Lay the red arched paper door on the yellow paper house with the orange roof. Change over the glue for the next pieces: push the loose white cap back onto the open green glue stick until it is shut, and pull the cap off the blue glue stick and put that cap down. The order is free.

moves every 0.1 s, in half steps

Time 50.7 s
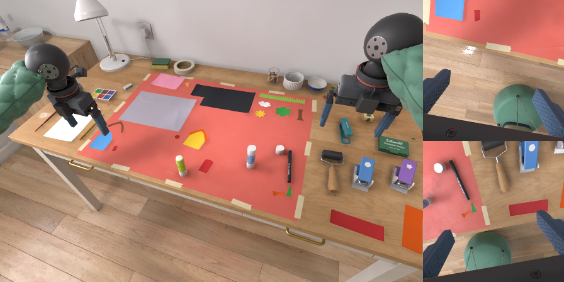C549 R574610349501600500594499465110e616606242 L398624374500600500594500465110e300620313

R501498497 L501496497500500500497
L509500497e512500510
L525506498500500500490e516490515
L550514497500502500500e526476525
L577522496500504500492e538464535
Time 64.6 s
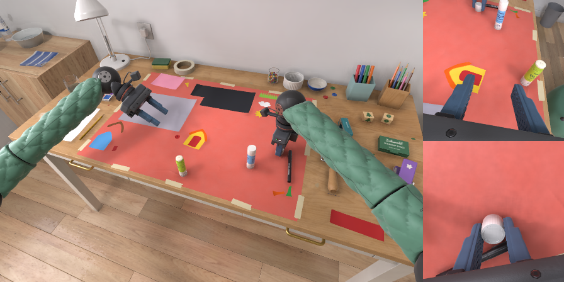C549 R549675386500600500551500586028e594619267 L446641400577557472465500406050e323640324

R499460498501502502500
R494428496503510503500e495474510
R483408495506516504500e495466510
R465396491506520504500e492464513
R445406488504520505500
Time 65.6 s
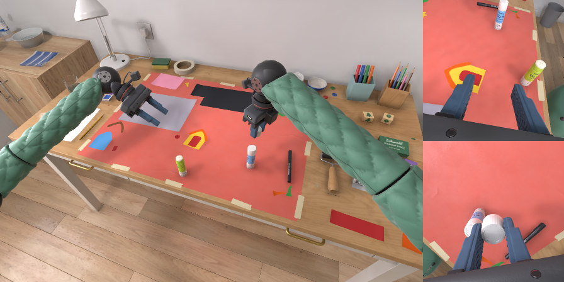C549 R523643380495599510575497566028e593608269 L446641400577557471465500406050e323640324

R392484471506526506500e469510526
R392490471506524506500e464514530
R392494471506522506500e462514531
R392500471506522506500e457518534
R395500474506526506500e453518536
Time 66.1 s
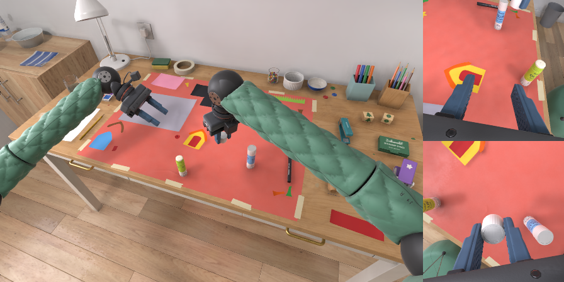C549 R495641373494598517588497548028e586610275 L446641400577557472465500406050e323640324

R396502476509530507500e455520533
R405502479509528507500
R418506478506520504500
R432508482503510501500
R441510483501504502500
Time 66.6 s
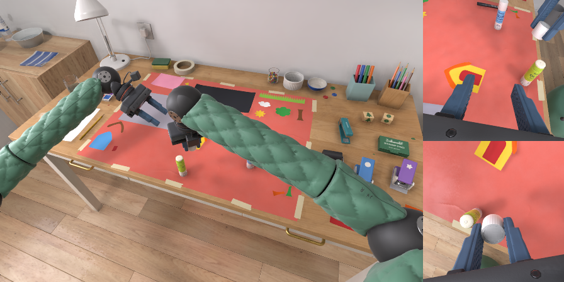C549 R472643368494597524596499529028e576613282 L446641400577557472465500406050e323640324

R446516485501504502500
R460522489503504501500
R476524492503504501500
R490516495
R499504496501502502500
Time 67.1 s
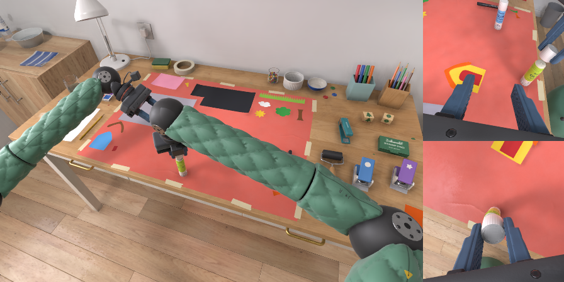C549 R462648366494597525597500526028e571616285 L446641400577557472465500406050e323640324

hold
R501496497
R499498498
R497508497
R495518493e492508503
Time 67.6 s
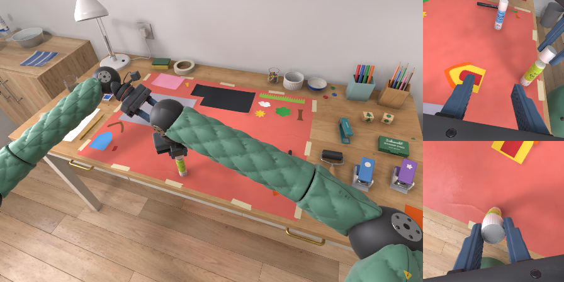C549 R462649366493597525597500525028e570617285 L446641400577557472465500406050e323640324

R496518495e492508503
R500510500e491508505
R499504504e487512507
R498502507499500498500
R499498504490500497500
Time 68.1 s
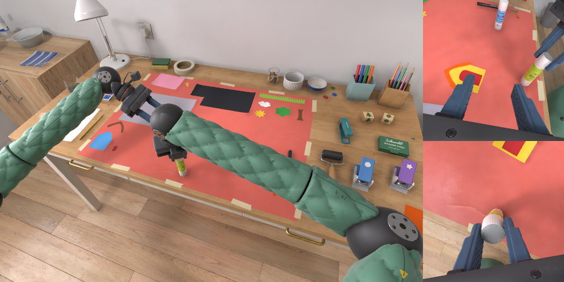C549 R461653367494597525597500525028e570618285 L446641400577557472465500406050e323640324

R500504500483500495500
R501502497479500495500
R501504496476500494500
R502504495476500494500
R502506495479500495500
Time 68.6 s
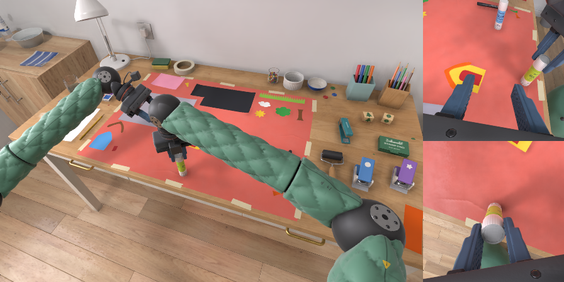C549 R461654367498600509597500525028e563616289 L446641400577557471465500406050e323640324

R501502496486500497500
hold
hold
hold
R501504497 L501496497
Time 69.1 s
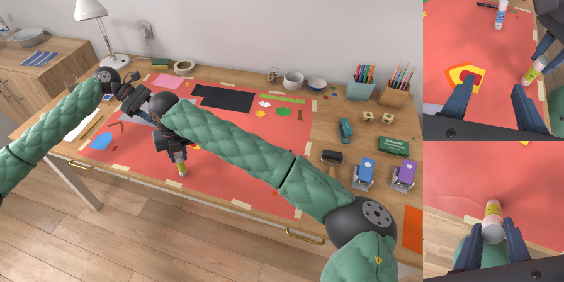C549 R461655366500600500597499525028e561616290 L446641400577557472465500406050e323640324

R501510497
R501514497
R501516497
R501516497
R502514499
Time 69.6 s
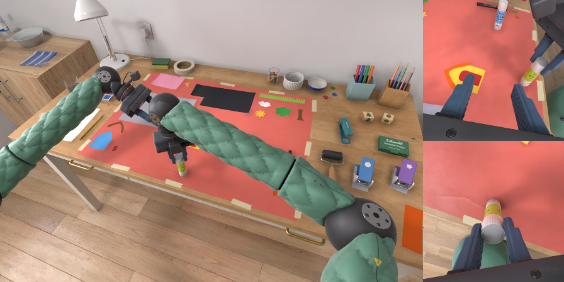C549 R461656366501600500597499525028e561617290 L446640400577557472465500406050e323640324

R502504499
R502494499
R499482498
R501474496
R501476496
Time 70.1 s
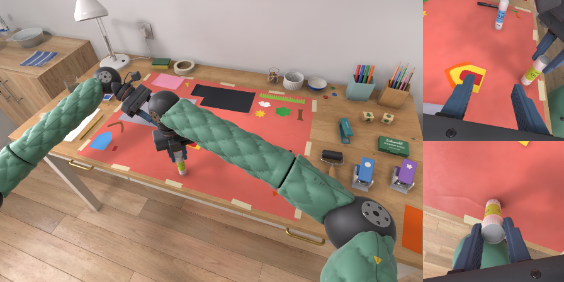C549 R461655367500600500597500525028e561616290 L446641401577557471465500406050e323640324

hold
hold
hold
hold
hold
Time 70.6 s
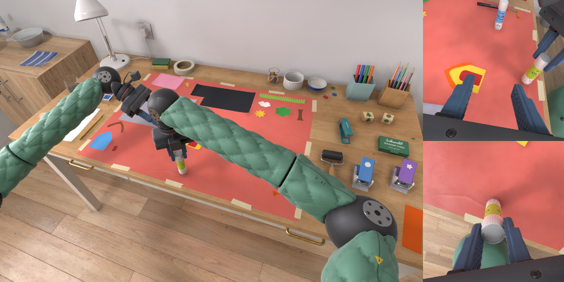C549 R461653366500600500597499525028e561616290 L446641400577557471465500406050e323640324

hold
R501502497
R501510497
R501516497
R501516497
hold
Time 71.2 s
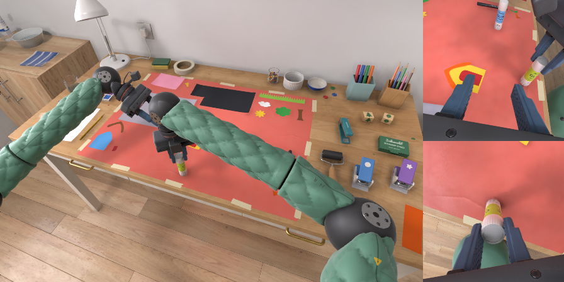C549 R461656366500600500597499525028e561617290 L446641400577557472465500406050e323640324

R501502497500500500519
hold
hold
hold
hold
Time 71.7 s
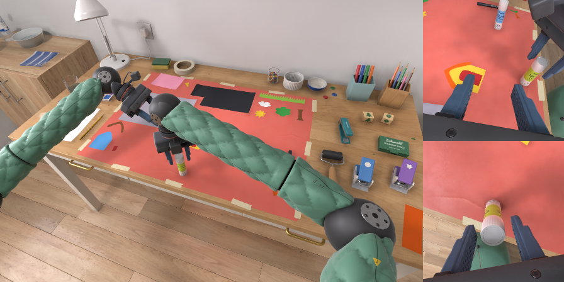C549 R462657367500600500597500525047e561618290 L446641400577557471465500406050e323640324

R501494496
hold
hold
hold
R501482497e491490505 L514500493
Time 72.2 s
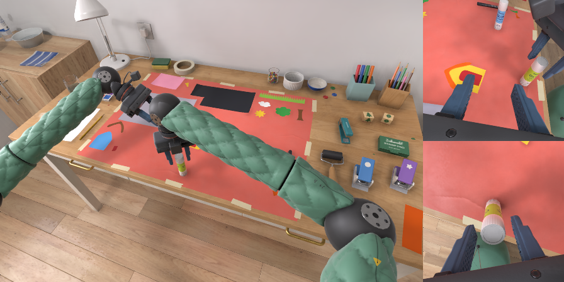C549 R462657366500600500597500525047e561618290 L446641400577557472465500406050e323640324

R503462497 L531504487
R514436497503496501500 L559512475
R531426497503492501500 L579518465
R564434501505488502500 L594520460
R590456502506484504500 L598520461e558522520
